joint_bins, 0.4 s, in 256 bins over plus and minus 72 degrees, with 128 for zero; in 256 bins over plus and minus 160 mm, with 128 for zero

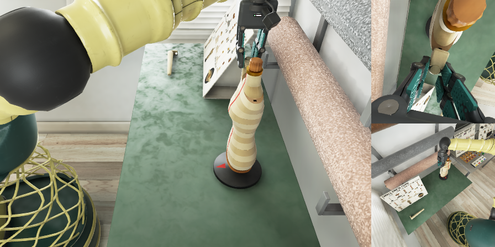R joints 141 45 49 87 124 90 141, 765 -353 320, 1 3 -100, -93 36 0, 23. Torso joints 405. Base. Camera 373 -929 698, 28 70 -66, 93 -36 1

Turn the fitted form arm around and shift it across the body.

128 128 128 128 128 128 127 28 128 128 128 128
